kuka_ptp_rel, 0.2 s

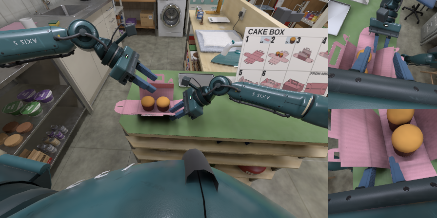R joints 76 28 -94 91 -68 47 -52, 442 46 909, -13 69 -71, 98 18 0, 30. L joints 102 63 -100 115 -55 47 -41, 432 120 1062, 12 -74 -66, -99 -17 0, 50. Torso joints 405. Base. Head 12 49. Camera 105 16 1330, 64 13 -76, 20 -98 0

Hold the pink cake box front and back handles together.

R: PTP_REL {A1 -0.09, A2 -0.57, A3 0.28, A4 -1.17, A5 0.37, A6 0.46, A7 -0.62}
R: GRIP(23.3)
L: PTP_REL {A1 -0.18, A2 -0.22, A3 -0.10, A4 0.88, A5 -0.63, A6 -1.47, A7 1.16}
